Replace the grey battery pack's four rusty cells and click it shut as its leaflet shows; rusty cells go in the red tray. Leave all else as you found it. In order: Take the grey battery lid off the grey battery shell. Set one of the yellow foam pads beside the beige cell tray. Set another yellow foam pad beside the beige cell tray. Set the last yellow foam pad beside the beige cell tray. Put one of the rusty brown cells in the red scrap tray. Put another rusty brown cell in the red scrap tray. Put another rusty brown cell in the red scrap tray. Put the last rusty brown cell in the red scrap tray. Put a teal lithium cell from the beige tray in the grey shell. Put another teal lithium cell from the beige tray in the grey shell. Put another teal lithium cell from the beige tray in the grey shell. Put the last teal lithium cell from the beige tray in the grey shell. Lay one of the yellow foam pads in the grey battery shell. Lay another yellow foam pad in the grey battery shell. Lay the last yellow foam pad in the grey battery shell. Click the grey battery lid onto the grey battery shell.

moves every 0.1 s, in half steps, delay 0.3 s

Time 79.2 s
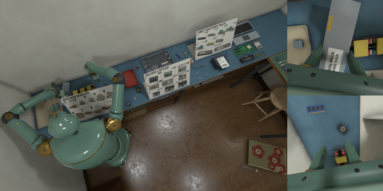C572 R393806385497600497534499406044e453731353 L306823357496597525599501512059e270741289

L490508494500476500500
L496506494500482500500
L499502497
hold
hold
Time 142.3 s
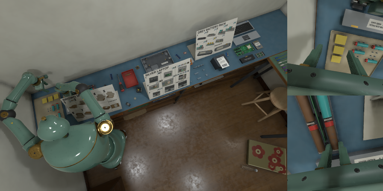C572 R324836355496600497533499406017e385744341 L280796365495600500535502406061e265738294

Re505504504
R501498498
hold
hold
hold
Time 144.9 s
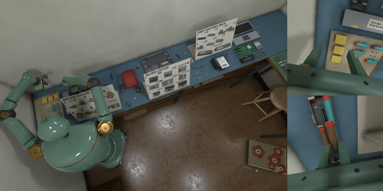C572 R352821366496600498533499406017e413734349 L280796365495600500535502406061e265738294

R581500529e576510508
R580496532e577518506
R581492535e577518501
R584498532e578522498
R586502528e573522494
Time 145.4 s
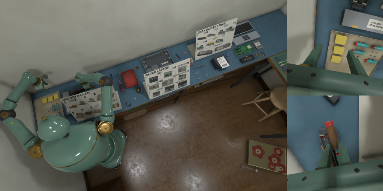C572 R373821373496600497533499406017e434736351 L280796365495600501535502406061e265738294

R583502529e569528492
R579498534e562524489
R579496534e559522486
R583496529e556518483
R584496528e553514479
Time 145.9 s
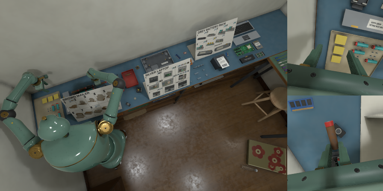C572 R396822382496600497533499406017e455742348 L280796365495600500535502406061e265738294

R584494528e551518479
R585494530e545518478
R582496531e538514480
R581498529e534520483 Le498500499
R582500527
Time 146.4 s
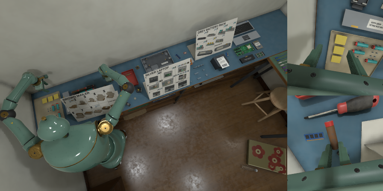C572 R422821391496600497533499406017e469748342 L280796365495600500535502406061e265738294

R582506527
R582514527
R577528523 L500500500
R565542516
R540546509e510530497
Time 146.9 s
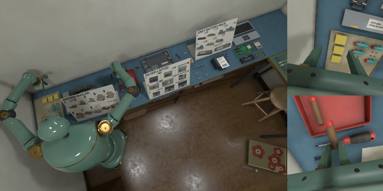C572 R445823398496600497533499406017e477752338 L280796365495600500535502406061e265738294

R515540501
R503522499
hold
hold
hold
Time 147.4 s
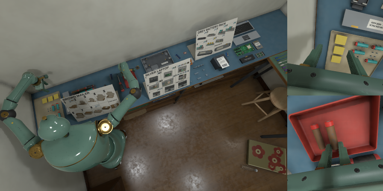C572 R452833400496600497533499406017e479758337 L280796365495600500535502406061e265738294

R499506502
R499512502
R499514502
R500514500500500500515
R500508500500500500506
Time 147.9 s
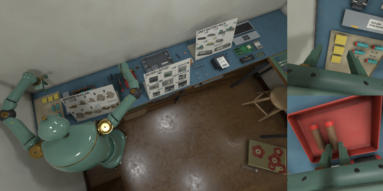C572 R452834400496600497533499406017e479759338 L280796365495600500535502406061e265738294

hold
hold
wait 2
R501478496
R498456495
R478440485
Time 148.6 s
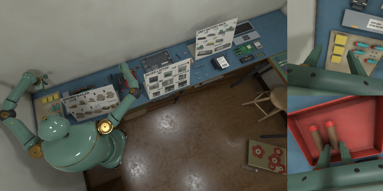C572 R452836400496600497533499406023e478760338 L280796365495600500535502406061e265738294

R456434475
R439444475
R428460477500500500500
R416478474
R409490470
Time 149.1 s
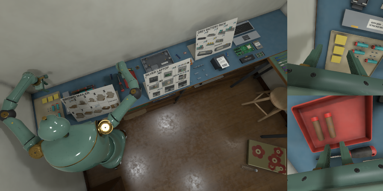C572 R445823397496600498533499406023e479754337 L280796365495600500535502406061e265738294

R407496469
R408496471e458486525
R408496471
R409496470
R412498473
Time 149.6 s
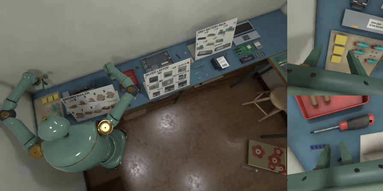C572 R421819390497600498533499406023e470751343 L280796365495600500535502406061e265738294

R413496475
R412494473
R411494470
R410494472
R410494472
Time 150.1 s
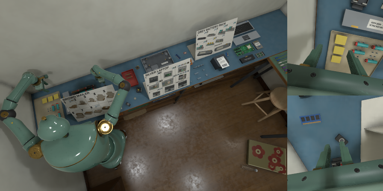C572 R396818383497600498533499406023e455749350 L280796365495600500535502406061e265738294

R410498472
R411500475e424496509
R411500475
R411496475
R411494475
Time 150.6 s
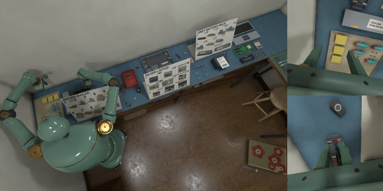C572 R368817376497600497533499406023e434748355 L280796365495600500535502406061e265738294

R410494477
R412496477
R413498475
R414504474
R418508473
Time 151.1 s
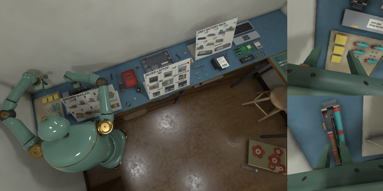C572 R342816370497600497533498406023e411749354 L280796365495600500535502406061e265738294

R431508480
R447508486
R472506494
hold
hold
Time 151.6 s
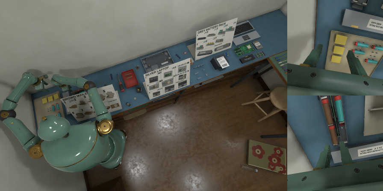C572 R322818364497600497533498406023e390753347 L280796365495600500535502406061e265738294

hold
hold
hold
Re498488495
Re494472489
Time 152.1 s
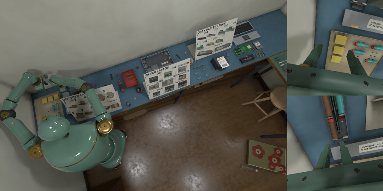C572 R321819364496600497533499406023e389753347 L280796365495600500535502406061e265738294

Re489462485
Re487462482
Re484462479
Re483464477
Re484468475
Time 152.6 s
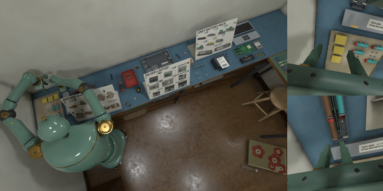C572 R321819364496600497533499406023e387746343 L280796365495600500535502406061e265738294

Re478468473
Re477474470 Le500502500
hold
hold
hold
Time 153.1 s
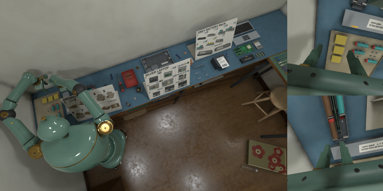C572 R321819364496600498533499406023e382738336 L280796365495600500535502406061e265738294

hold
hold
R501522498
R501546498e502534518
R501556498e505546526
R500550500e507542522 Le503494499
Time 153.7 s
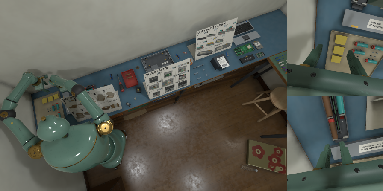C572 R321819364496600498533499406023e381738336 L280796365495600500535502406061e265738294

R501526498e504524512
R500506496e503508503
hold
R500500500
hold
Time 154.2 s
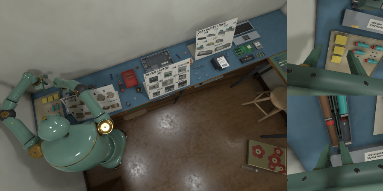C572 R321831364496600497533499406023e383747340 L280796365495600501535502406061e266737294

R500504500
R501510498
R501516498e503516508
R500516500e505522510
R502514501e503518508
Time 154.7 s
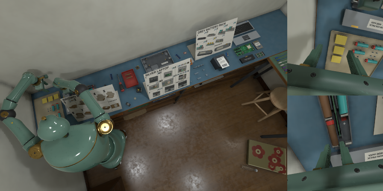C572 R321832364496600497533499406023e382748341 L280796365495600500535502406061e266737294

R503512499e502514505
R501510498
hold
hold
R500500500500500500492
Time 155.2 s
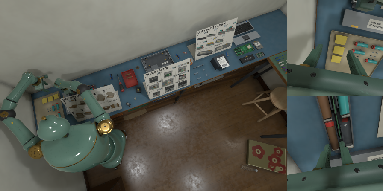C572 R321836364496600497533499406023e383752342 L280796365495600501535502406061e266737294

hold
R501500498500500500492
hold
R501500498500500500492
hold
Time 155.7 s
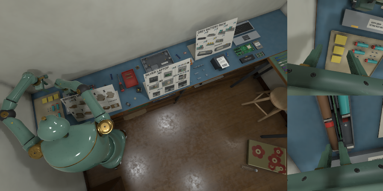C572 R321836364496600498533499406017e383752342 L280796365495600500535502406061e266737294

hold
R501498498
R501494498
R501488498e507500505
R498482499e509500505
R500478500
R500472500
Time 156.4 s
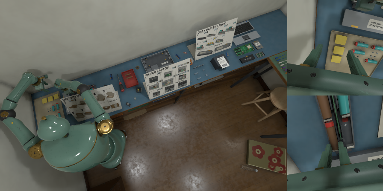C572 R321835364496600498533499406017e384752343 L280796365495600500535502406061e266737294

R500466500
R500466500
R500478500
hold
hold
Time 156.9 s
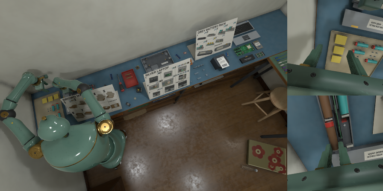C572 R321828364496600498533499406017e385748343 L280796365495600500535502406061e266737294

hold
hold
hold
R500498500
hold
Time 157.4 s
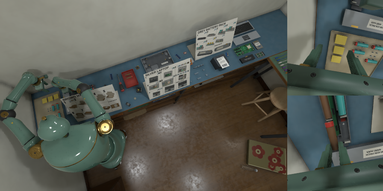C572 R321827364496600498533499406017e385748342 L280796365495600500535502406061e266738294

R501492498
R503478499
R516464502
R546460509
R571464516
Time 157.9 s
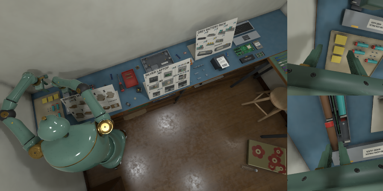C572 R321824364496600498533499406017e385747342 L280796365495600500535502406061e266738294

R585476519
R589488519
R590496523
R590502528
R590502528
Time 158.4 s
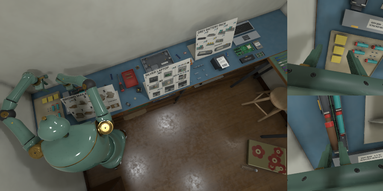C572 R341817369496600498533499406017e404736348 L280796365495600500535502406061e266738294

R591500526
R587498529
R585498530e574508507
R583498529e579518506
R586500528e578520502
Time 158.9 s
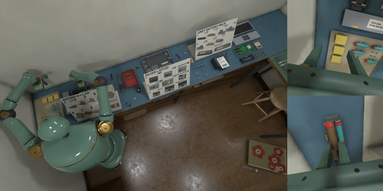C572 R364818376496600498533499406017e425734350 L280796365495600500535502406061e266738294

R589500525e572512495
R587498525e574516492
R585496524e568518490
R584500526e566526489
R584500528e561524487
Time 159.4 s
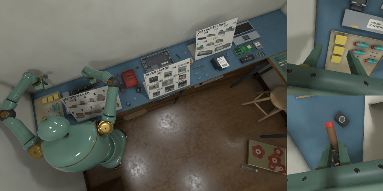C572 R390818383496600498533499406017e447738350 L280796365495600501535502406061e266737294

R586502528
R588504527e554522482
R589508525e553526479
R586508522e551524479
R586504516e548524475
